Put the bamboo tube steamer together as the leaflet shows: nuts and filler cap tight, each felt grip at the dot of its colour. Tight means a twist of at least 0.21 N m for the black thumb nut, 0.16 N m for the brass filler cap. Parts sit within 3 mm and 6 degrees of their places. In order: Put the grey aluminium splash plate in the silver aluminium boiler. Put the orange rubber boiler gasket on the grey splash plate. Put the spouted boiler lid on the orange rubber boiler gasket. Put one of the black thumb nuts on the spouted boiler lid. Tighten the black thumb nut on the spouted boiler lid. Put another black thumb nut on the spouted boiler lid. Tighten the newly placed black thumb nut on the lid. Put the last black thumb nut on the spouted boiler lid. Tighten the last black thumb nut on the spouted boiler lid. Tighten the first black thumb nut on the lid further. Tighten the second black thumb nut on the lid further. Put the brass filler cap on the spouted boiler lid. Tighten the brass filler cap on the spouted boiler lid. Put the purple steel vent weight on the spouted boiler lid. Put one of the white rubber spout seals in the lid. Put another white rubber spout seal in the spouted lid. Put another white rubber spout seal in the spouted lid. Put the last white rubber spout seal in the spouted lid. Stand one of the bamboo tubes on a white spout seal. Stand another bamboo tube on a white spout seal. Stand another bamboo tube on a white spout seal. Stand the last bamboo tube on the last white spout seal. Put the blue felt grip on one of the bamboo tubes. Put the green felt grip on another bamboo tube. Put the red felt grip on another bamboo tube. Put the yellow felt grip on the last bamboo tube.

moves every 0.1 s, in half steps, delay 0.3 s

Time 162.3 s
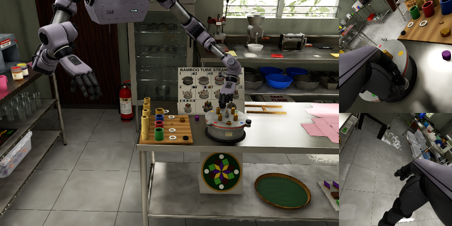C525 R423599503500600500590500455096t515488623i526605624m505606625r484606622l460602603e361591570 L578672643501600499564500577023t516473624i522433625m505435624r488457556l472460551e540581693

L496502500504608500500
L496500500504608500500t500493498m500502499
L496500500504596500500
L496500500506558501500
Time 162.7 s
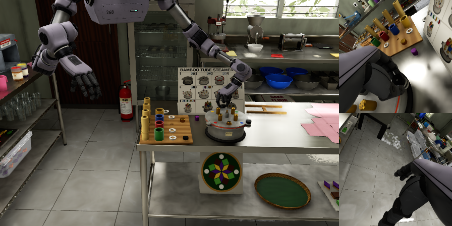C525 R423598503500600500590500455096t515488623i526605624m505606625r484606622l460602603e361591570 L578672643501600498600500508023t516472625i522433625m505434625r488457556l472460551e539588671

L497500501t500492498
Lt499490498i500505499
Lt500489497m500503499
Li500506498
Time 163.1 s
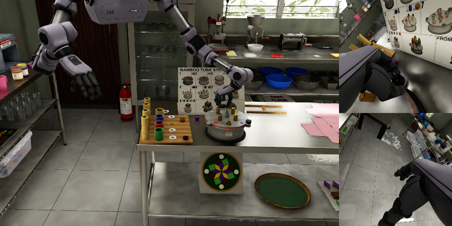C525 R422598503500600500590500455096t515488623i526605624m505606625r484606622l460602603e361591570 L578672643500600498590499457024t516472624i522433625m505435625r488457556l472460551e536591664

Lt500490498i500506499
Lt500496499i500502500m500501500
L496502503500496500500t500501500i500499500m500499500
hold
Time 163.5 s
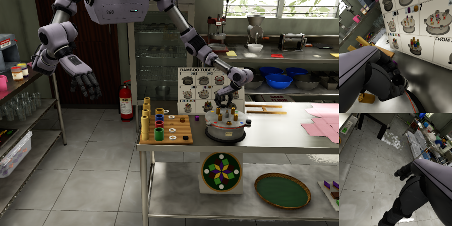C525 R423598503500600500590500455096t515488623i526605624m505606625r484606622l460602603e361591570 L578672643500600500590500456023t515472624i522433625m505435625r488457556l472460551e535591663

L497502501500494500500i500498500m500498500
L500502500500464500500t500499500
L500500500500424500500t500501500i500497500m500497500
L501500503500400500500t500505500i501494500m500494500r500501502l500501501
L501500503500392500500t500507499m500494500r500501505l500501504
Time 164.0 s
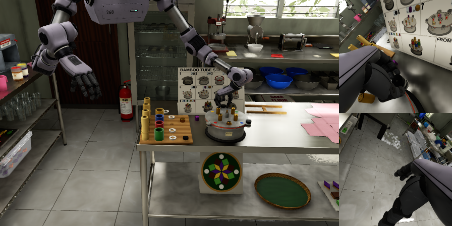C525 R422598503500600500590500455096t515488623i526605624m505606625r484606622l460602603e361591570 L578672643500600500591500458027t515475625i522432625m505434625r488457556l472460551e536591663

L500498500497390501500t500505499r500503507l501502505
L503496499497390501500t500502500i500499500m500497501r500502507l500502505
L502498501497392501500r500501505l500501504
L500500500497390501500r500500503l500500503
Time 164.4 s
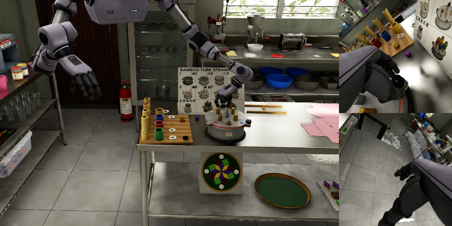C525 R422598503500600500590500455096t515488623i526605624m505606625r484606622l460602603e361591570 L578673643501600501598499520037t515479625i523427625m505428625r488458558l473461552e540587675

L497500501498392499500l500500502
L499500502498392499500
L497500501496404498500l500500501
L500500500496418498500
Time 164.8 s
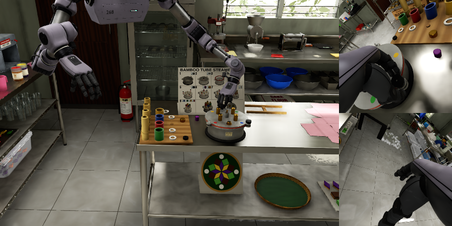C525 R422598503500600500590500455096t515488623i526605624m505606625r484606622l460602603e361591570 L578673643500600501555499583041t515481624i523426625m505426626r489460565l473463558e539579698

L499500497496428498500
L501500498499432497500
L499498497499432497500
L497498496499432497500
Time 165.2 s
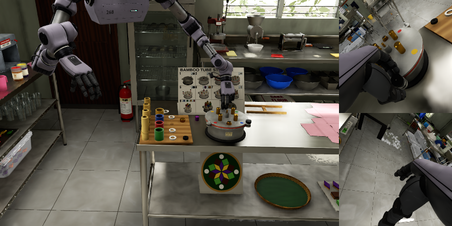C525 R422598503500600500590500455096t515488623i526605624m505606625r484606622l460602603e361591570 L578673643499600501490499599041t515481625i523426625m505426625r489460566l473463559e532575712

L497500496497428496500
L499502497499424497500
L501502498499420497500
L501500498499408497500
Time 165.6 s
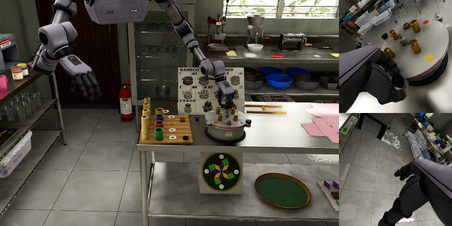C525 R422598503500600500590500455096t515488623i526605624m505606625r484606622l460602603e361591570 L578672643499600501444499583041t515481625i523426625m505425626r489460566l473462560e519581715

L499498497501400498500
L500498496501394498500
L502498496501394498500
L501500498501390498500
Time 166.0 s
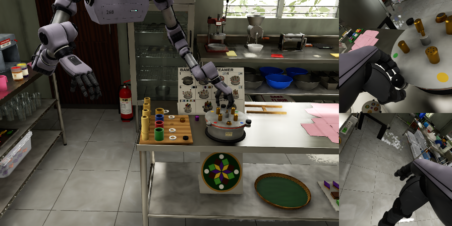C525 R422598503500600500590500455096t515488623i526605624m505606625r484606622l460602603e361591570 L578673643499600500407499538041t515481625i523426625m505425626r489460566l473462560e508589710

L501500498503392499500
L499498497503390499500
L501498498503392499500
L500498500502390501500
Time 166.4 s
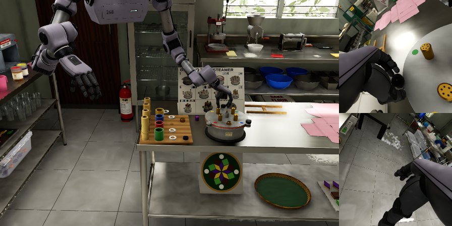C525 R422598503500600500590500455096t515488623i526605624m505606625r484606622l460602603e361591570 L578673643500600499411499454041t515481625i523426625m505425626r489460566l473462560e504600689

L501498498502390501500
L501496498502390501500
L500498500504392502500
L502496501504422502500
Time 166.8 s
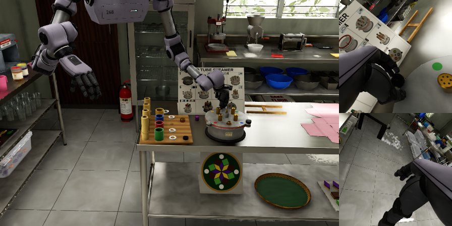C525 R422598503500600500590500455096t515488623i526605624m505606625r484606622l460602603e361591570 L577673643500600499459499409041t515481625i523426625m505425626r489460566l473462560e510602675

L501496498502464501500
hold
hold
L502500501
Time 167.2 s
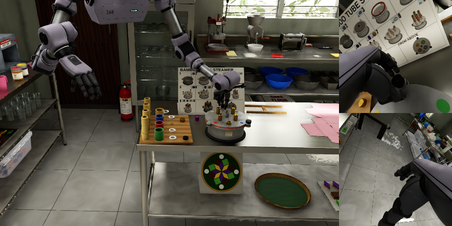C525 R423598503500600500590500455096t515488623i526605624m505606625r484606622l460602603e361591570 L578672643501600500531500405041t515481625i523426625m505425626r489460566l473462560e523598663

hold
hold
hold
hold
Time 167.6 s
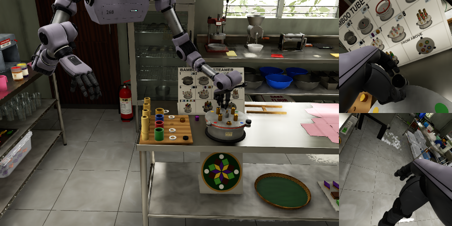C525 R422598503500600500590500455096t515488623i526605624m505606625r484606622l460602603e361591570 L578672643500600500532500405041t515481625i523426625m505425626r489460566l473462560e523598663

L502502501500502500500t500497500i500502500m500503500
L500502500500504500500t500494500i500505500m500506500
L500500500500506500500
L498500499500512500500t500495500i500505500m500506500
L500500500500546500500t500496500i500505500m500505500
L500500500500584500500t500499500i500501500m500501500
L499502502500604500500t500493498i500503499m500503498l500500499
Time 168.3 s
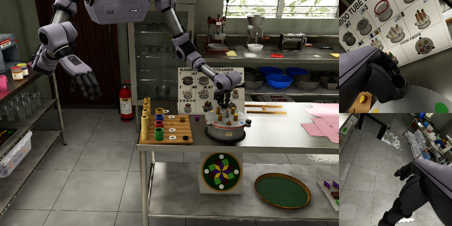C525 R422598503500600500590500455096t515488623i526605624m505606625r484606622l460602603e361591570 L578672643500600500529500404031t515476625i523430625m505431626r489460566l473462560e522598663

L499500502500608500500t501487496i500505498m500506497r500500497l500500497
L499500502500610500500t501484495i499507498m500507497
L499500502501608498500t501482495i499507498m500508497r500500497
L502500501499608497500t501482495i499509498m500508497r500500497l500500498
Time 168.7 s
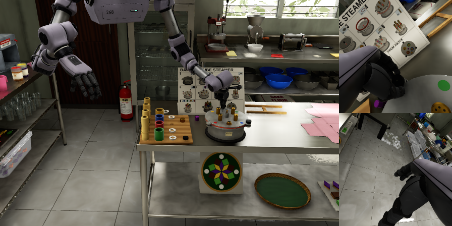C525 R422598503500600500590500455096t515488623i526605624m505606625r484606622l460602603e361591570 L578673643500600500471500404025t515474624i522433625m505434625r489460566l473462559e511602674

L502498501498608499500t501482495m500508497l500500498
L502498501498612499500r500500497l500500498
L500500500498610499500t501483495r500499497l500500498
L500500500497608501500t500484495i499508498m500507498l500499498
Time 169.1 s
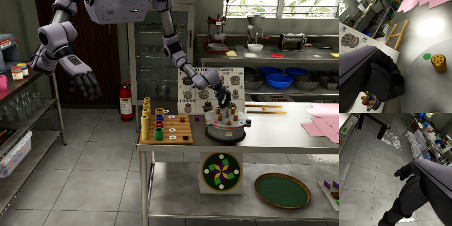C525 R422598503500600500590500455096t515488623i526605624m505606625r484606622l460602603e361591570 L578673643500600501412500452022t516472624i522434625m505435624r489460561l473462556e503599692

L500500500497606501500t500485496i499507498m500506498r500499498l500499498
L500498500497598501500t500486496r500499498l500499498
L500498500497586501500
L500498500497580501500t501487497r500499499l500499499
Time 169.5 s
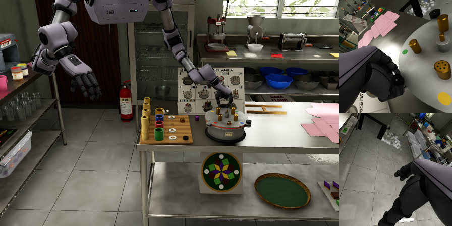C525 R423598503500600500590500455096t515488623i526605624m505606625r484606622l460602603e361591570 L578673643500600501404499528022t515472624i522434625m505435625r488459558l473462553e508590709

L500500500500572500500m500506498r500499499l500499499
L500500500500570500500t501489497i500506498
L500500500500570500500t501488496l500499499
L499500502501570503500t501488497i500506499
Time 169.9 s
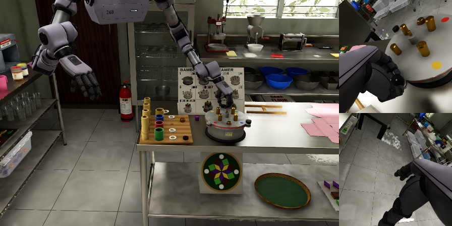C525 R422598503500600500590500455096t515488623i526605624m505606625r484606622l460602603e361591570 L578673643500600500433500574023t515472624i522433625m505435625r488458556l473461552e515584714

L500500500501570503500t501487497
L500498500501572503500t502484495i499509498m500508497
L498498499499584502500t501484496
L498498499499600502500t501485496i499508498m500507498
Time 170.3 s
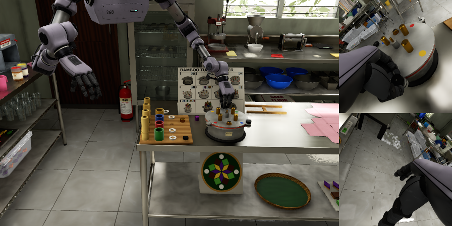C525 R423598503500600500590500455096t515488623i526605624m505606625r484606622l460602603e361591570 L578673643501600500477500597023t515472624i522433625m505435625r488457556l472460551e528576714

L498498499501606503500t501486496m500506498
L498500499502608501500t501487496i499507498
L498500499502610501500t501488497i500506498m500505498
L497500501504610502500t501489497
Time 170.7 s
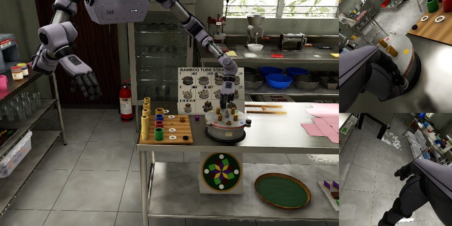C525 R423598503500600500590500455096t515488623i526605624m505606625r484606622l460602603e361591570 L578673643501600499545500589023t515472624i522434625m505435625r488457556l472460551e539578699

L497500501504610502500i500505499
L497500501504610500500
L497500501504610500500t501487497i500506499
L497498501504602500500
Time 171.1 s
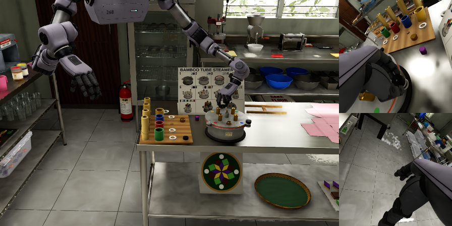C525 R423598503500600500590500455096t515488623i526605624m505606625r484606622l460602603e361591570 L578673643501600498595500532023t515473624i522434625m505436625r488457556l472460551e540586677

L498498499504566500500
hold
Lt500488497m500503499
L499500502
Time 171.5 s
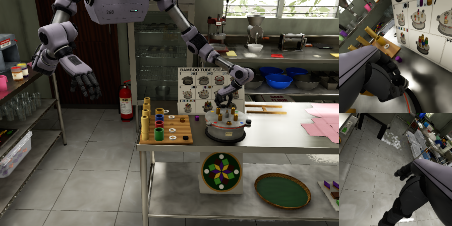C525 R422598503500600500590500455096t515488623i526605624m505606625r484606622l460602603e361591570 L578672643499600498592500460023t516473624i522434625m505436625r488457556l472460551e536591663

Lt500493498i500503499m500501499
L499498502t500498500i500501500m500501500
Lt500501500i500499500m500500499
Lm500499500
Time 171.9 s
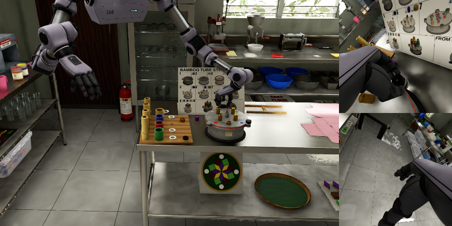C525 R422598503500600500590500455096t515488623i526605624m505606625r484606622l460602603e361591570 L578673643500600499590500456023t516473624i522434625m505436625r488457556l472460551e536591663

Li500499500
Lt500500499i500498500m500498500
Lt500502500i500497500m500497500
Lt500506500i501493500m500492500r500501503l500501502
Lt500508500i501493500m500491501r500501505l501502505
Lt500506500r500501505l501503506
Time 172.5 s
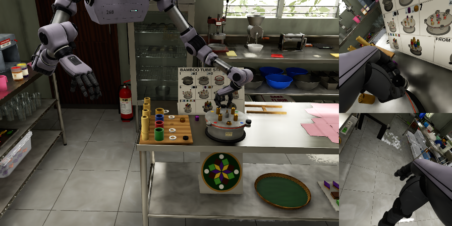C525 R422598503500600500590500455096t515488623i526605624m505606625r484606622l460602603e361591570 L578672643500600500590500456029t516476624i522431625m505433624r488457556l472460551e535591663

Lr500501506l500502505
Lt499501500r500501505l500500504
Lm500499500r500501504
L500498500l500500502
